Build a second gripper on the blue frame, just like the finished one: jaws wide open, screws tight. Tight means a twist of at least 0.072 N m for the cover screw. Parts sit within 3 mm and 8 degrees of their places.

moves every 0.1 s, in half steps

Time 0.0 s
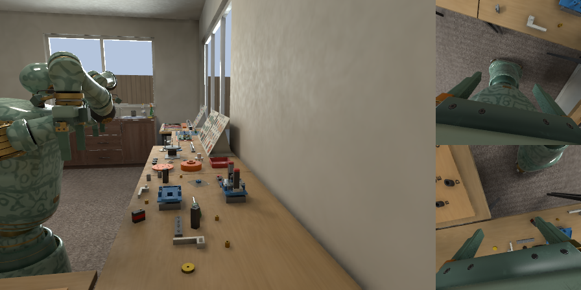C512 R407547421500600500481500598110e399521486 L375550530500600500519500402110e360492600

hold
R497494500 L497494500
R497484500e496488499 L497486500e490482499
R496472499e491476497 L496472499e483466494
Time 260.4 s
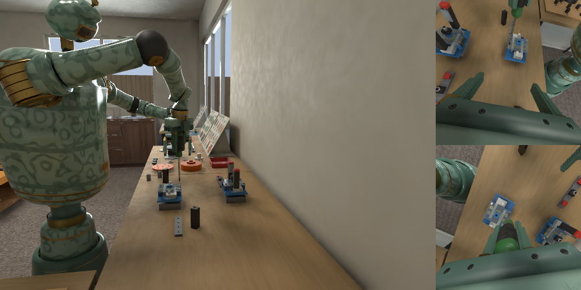C512 R465562502493600505556500583029e458476434 L457576543508571430401500489100e388523609

R499500499500380500500
R499502499500382500500e510540501
R501500499500382500500
R500500497500382500500
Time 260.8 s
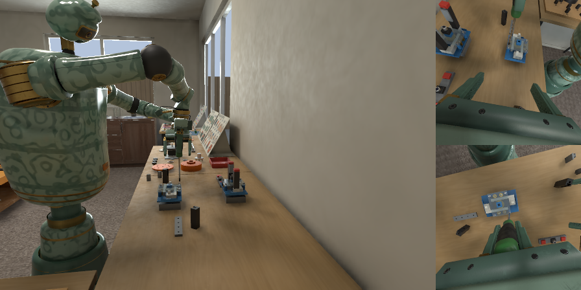C512 R465563501491600498471500596029e461486433 L457576543508571430401500489100e388523609

R500500497500380500500
R499500499500380500500
R500498500499382499500
R500498500499382499500
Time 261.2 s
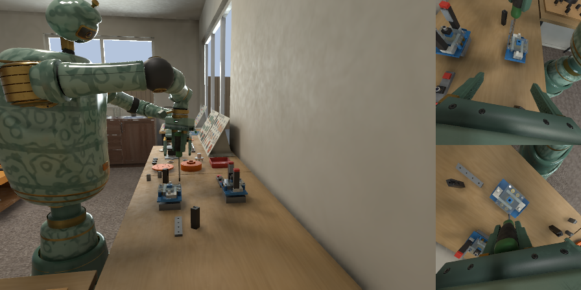C512 R465563501496600493412500548029e462493434 L457576543508571430401500489100e388523609

R500500500500382500500
R501500499500382500500
R503500500500380500500
R501500501500380500500
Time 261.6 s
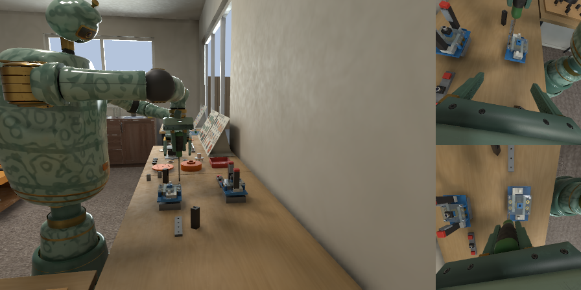C512 R465563501504600492412499453029e462501434 L457576543508571430401500489100e388523609

R500500500500382500500
R500500500501382499500
R499500501500382500500
R499500501499380499500
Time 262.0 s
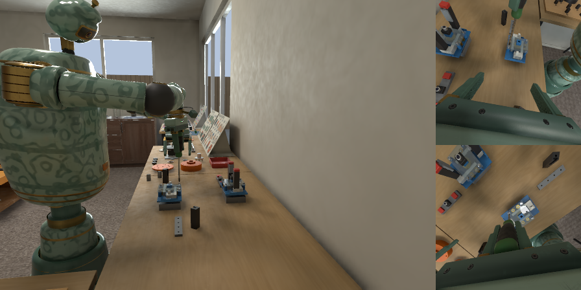C512 R465563502508600498480499402029e462510431 L457576543508571430401500489100e388523609

R499500501500380500500e491554486
R499500501500382500500
R499500501500382500500
R497500503500382500500
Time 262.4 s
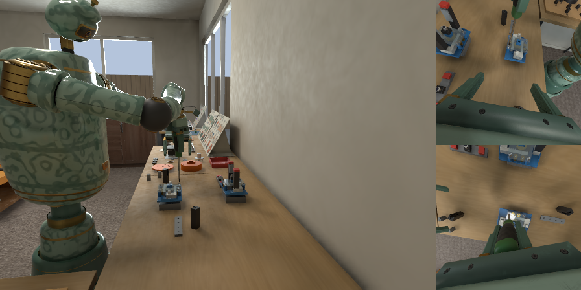C512 R465563502507600505563500422029e460520428 L457576543508571430401500489100e388523609

R497500503500380500500e486548497
R497500500501380499500
R496500499500380500500
R496500499500382500500e485532510
